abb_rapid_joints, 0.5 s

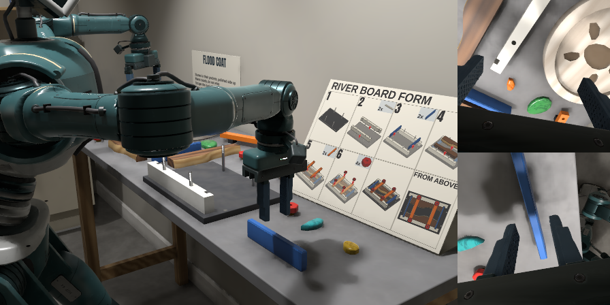R joints 99 53 -102 102 -86 84 -63, 463 -255 88, 0 0 -100, -93 -36 0, 37. L joints 45 117 -47 99 109 -85 -58, 268 593 187, 5 1 -100, 72 69 5, 110. Torso joints 380. Base. Camera 223 -1056 456, 18 94 -29, 98 -20 -2
T_ROB_R: MoveAbsJ [99.2,53.3,-101.7,102.5,-85.5,84.5,-62.7], vmax, fine, tool0;
T_ROB_R: g_MoveTo 36.5;
T_ROB_L: MoveAbsJ [45.0,117.4,-47.2,98.5,108.8,-85.4,-57.9], vmax, fine, tool0;
T_ROB_L: g_MoveTo 110.0;
Set_torso [379.9];
Set_base [0.0,0.0,0.0];

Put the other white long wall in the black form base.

T_ROB_R: MoveAbsJ [100.4,53.1,-103.3,102.5,-85.0,83.7,-62.8], vmax, fine, tool0;
T_ROB_L: MoveAbsJ [55.7,115.9,-65.1,96.7,103.6,-81.4,-80.9], vmax, fine, tool0;
